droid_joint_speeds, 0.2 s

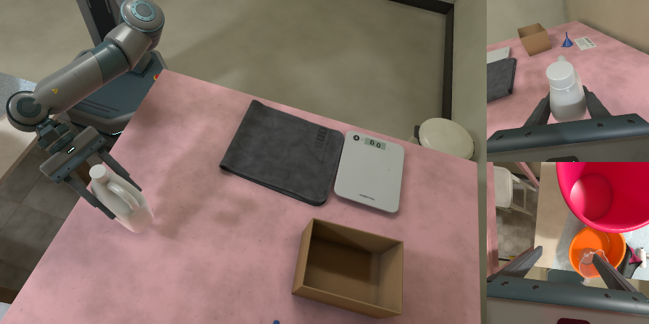R joints 101 -1 -88 58 99 -97 60, 673 74 236, 0 0 -100, 0 -100 0, 128. L joints 65 43 -60 66 15 -93 -94, 764 636 93, 24 77 -59, 95 -30 -1, 67. Torso joints 619. Camera 964 944 795, -48 -11 -87, -32 95 6

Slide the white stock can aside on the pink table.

[0.00, 0.00, 0.00, 0.00, 0.00, 0.00, 0.00, 0.00, -0.02, -0.03, -0.01, -0.01, -0.02, 0.01, 0.03, 0.56, 0.000]
